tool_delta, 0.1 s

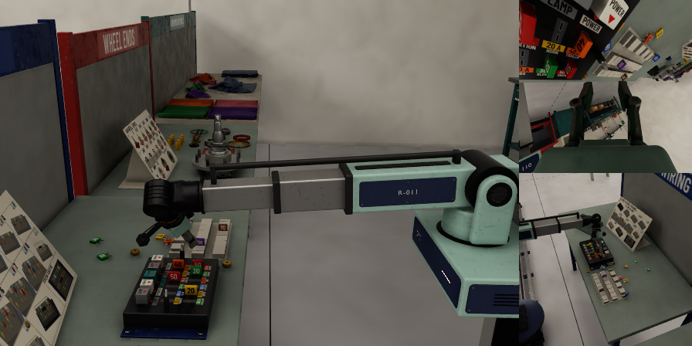R -183 599 1223, 18 73 66, -62 -43 65, 43. Base. Camera 1578, 1 32 95, 100 -2 0

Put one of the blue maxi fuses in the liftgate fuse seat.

R478564553521508549500
